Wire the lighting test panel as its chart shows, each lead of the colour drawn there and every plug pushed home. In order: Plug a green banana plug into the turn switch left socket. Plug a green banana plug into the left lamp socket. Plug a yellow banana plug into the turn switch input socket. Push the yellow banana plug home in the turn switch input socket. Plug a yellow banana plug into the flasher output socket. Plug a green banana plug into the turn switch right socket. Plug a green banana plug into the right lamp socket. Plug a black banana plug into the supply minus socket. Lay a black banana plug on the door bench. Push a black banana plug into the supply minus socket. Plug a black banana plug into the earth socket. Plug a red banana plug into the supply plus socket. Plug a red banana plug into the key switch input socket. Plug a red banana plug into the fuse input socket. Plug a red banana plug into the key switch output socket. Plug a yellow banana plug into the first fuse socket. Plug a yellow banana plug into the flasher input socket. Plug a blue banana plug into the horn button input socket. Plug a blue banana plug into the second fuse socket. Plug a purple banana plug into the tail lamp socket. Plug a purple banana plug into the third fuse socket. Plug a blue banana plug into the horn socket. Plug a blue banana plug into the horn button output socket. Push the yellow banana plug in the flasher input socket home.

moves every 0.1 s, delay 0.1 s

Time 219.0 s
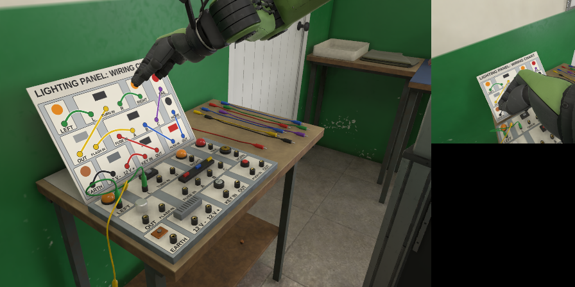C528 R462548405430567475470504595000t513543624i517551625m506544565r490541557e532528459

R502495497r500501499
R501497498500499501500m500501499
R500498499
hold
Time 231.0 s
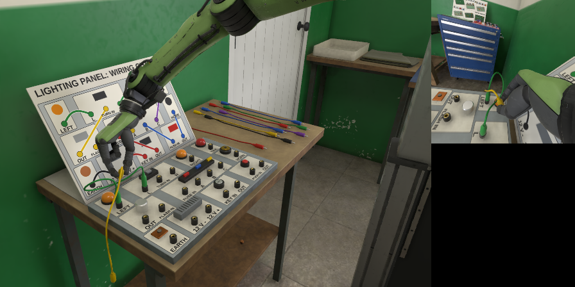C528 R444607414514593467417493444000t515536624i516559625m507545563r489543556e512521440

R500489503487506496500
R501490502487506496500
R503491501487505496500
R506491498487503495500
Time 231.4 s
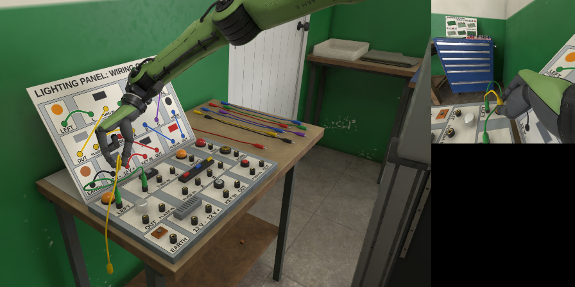C528 R444601414516585449413488453000t515536624i517559625m507545563r489543556e513527438

R510490494488499495500
R514490490490496494500
R516491486494491494500
R518493484499488495500
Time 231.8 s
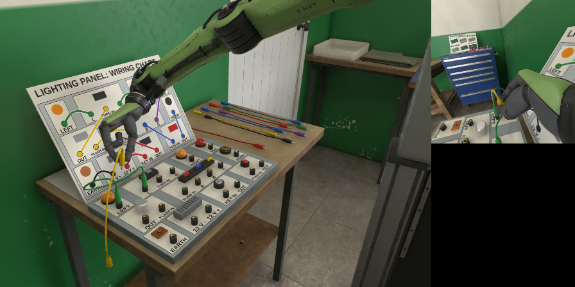C528 R448597412522573435412487455000t515536624i517559625m507545563r489543556e514530437

R521497484502487496500
R523501485503488497500
R523507486502491497500
R521511489501494498500
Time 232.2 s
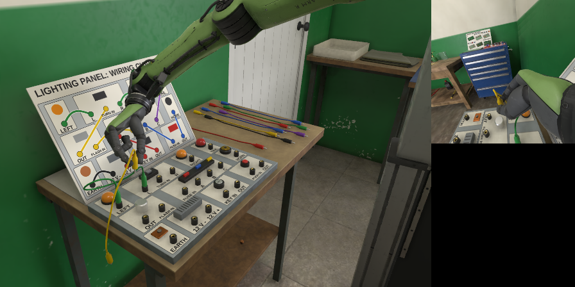C528 R457596405538572441421493440000t515536624i517559625m507545563r489543556e513525439

R517510492500496498500
R513509494
R508507496
R505504498
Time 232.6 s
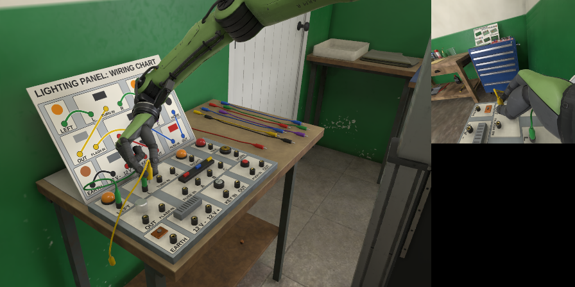C528 R465600402543571444424495435000t515536624i517559625m507545563r489543556e514525441

R503501499
hold
R500500500
hold
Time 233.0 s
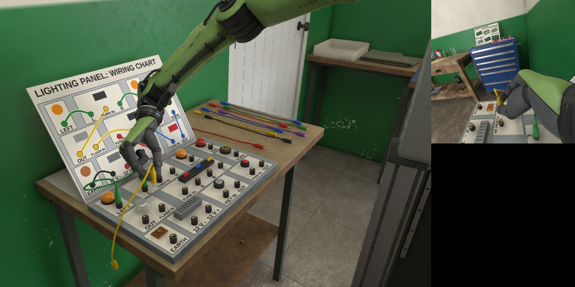C528 R466601401544571444424495435000t515536624i517559625m507545563r489543556e515525441

Rt503515495
hold
hold
hold
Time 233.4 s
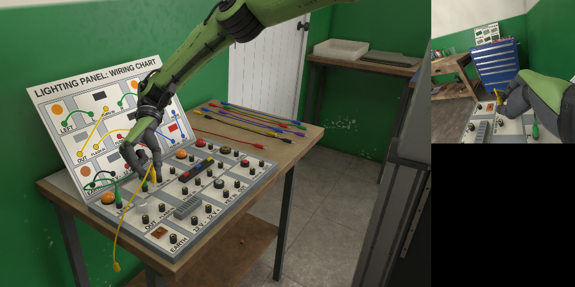C528 R466601401544571444424495435001t516536624i517558625m507545563r489543556e515525441

hold
hold
hold
hold
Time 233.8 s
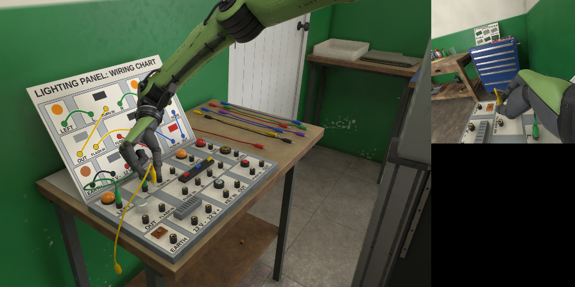C528 R466601401544571444424495435001t516536624i517558625m507545563r489543556e515525441

hold
hold
hold
hold
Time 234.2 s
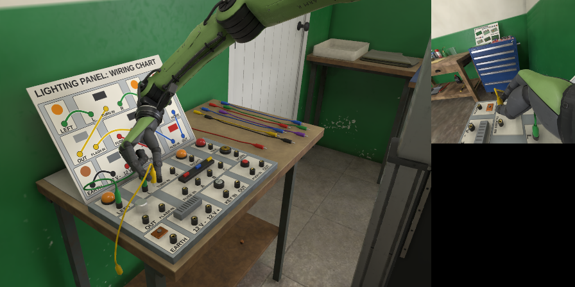C528 R466601401544571444424495435001t516536624i517558625m507545563r489543556e515525441

hold
hold
hold
hold
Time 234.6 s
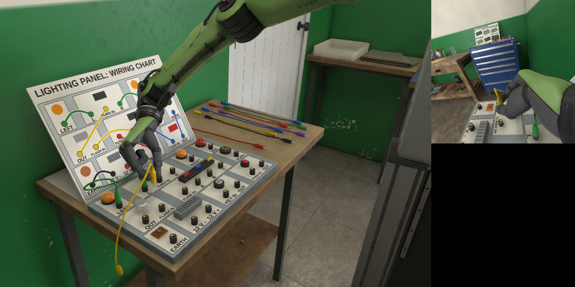C528 R466601401544571444424495435001t516536624i517558625m507545563r489543556e515525441

B500500497
B500500485
B500500467
R501500502 B500500453
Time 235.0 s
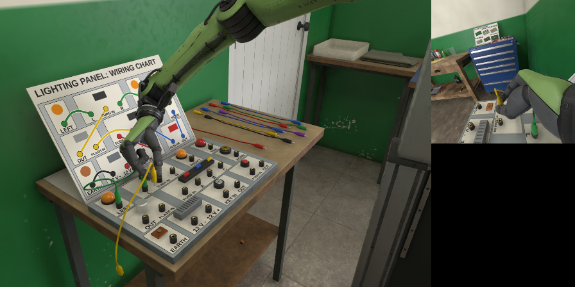C528 R466601403543571444423495436001t517536624i517558625m507545563r489543556e516525443

B500500451
B500500460
R500499499 B500500478
hold
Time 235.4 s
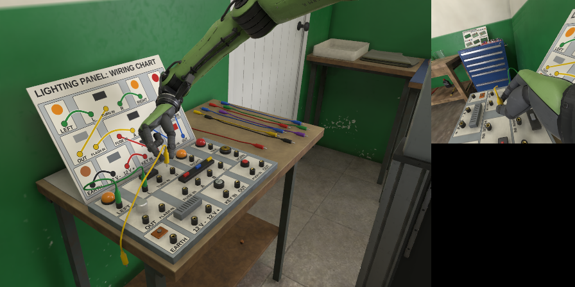C528 R471601424535571439416495447001t517536624i517558625m507545563r489543556e525525456

R499499497
hold
hold
hold
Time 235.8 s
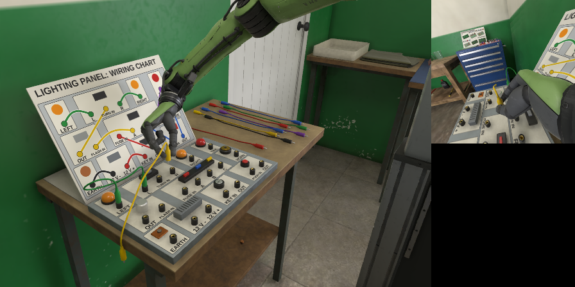C528 R471601425534571438415495448001t517536624i517558625m507545563r489543556e526525457

hold
hold
hold
hold
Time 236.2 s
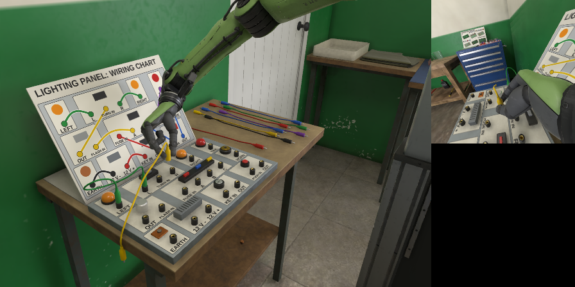C528 R471601425534571438415495447001t517536624i517558625m507545563r489543556e525525457

R501500501
R502500501499500501500
R503500502498499502500
R503499503498499502500t500516495i502484494
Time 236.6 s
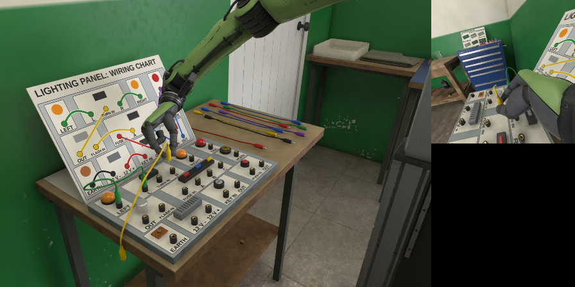C528 R471601425534571438415495447001t517536624i517558625m507545563r489543556e526525457

R504499503498499502500
R504500503498499502500
R503500502498499502500
hold
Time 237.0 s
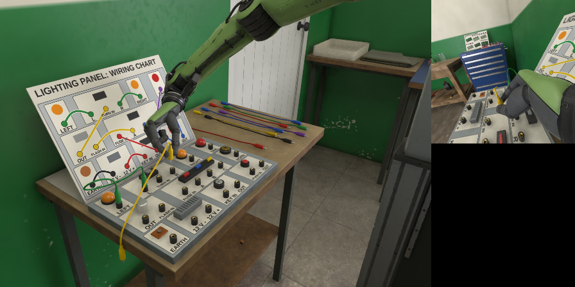C528 R473601426533570436416491446000t516537624i516559625m507545563r489543556e527527457

R501499500
hold
hold
hold
